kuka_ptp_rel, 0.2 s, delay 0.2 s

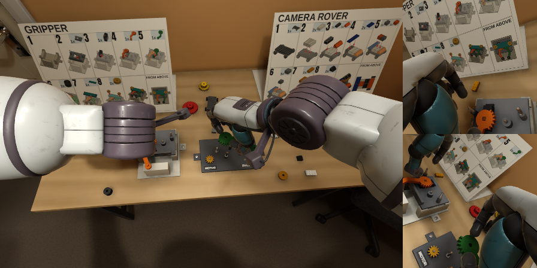R joints 1 129 32 117 110 -32 8, 702 -214 147, 0 1 -100, 77 64 0, 18, tips 25 31 134, 26 82 136, 9 56 79. L joints 144 27 -103 113 71 -99 120, 718 18 112, 1 1 -100, -80 -60 -1, 35, tips 23 -20 139, 23 -96 141, 9 -54 92. Torso joints 286. Base. Camera 456 -153 601, 49 1 -87, 3 -100 0

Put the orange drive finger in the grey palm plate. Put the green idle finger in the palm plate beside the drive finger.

R: PTP_REL {A1 -0.93, A2 2.73, A3 1.32, A4 1.62, A5 -13.25, A6 -3.54, A7 22.60}
R: GRIP(2.3)
L: PTP_REL {A1 0.48, A2 3.66, A3 0.33, A4 2.84, A5 -1.22, A6 5.15, A7 -9.28}
L: GRIP(34.9)
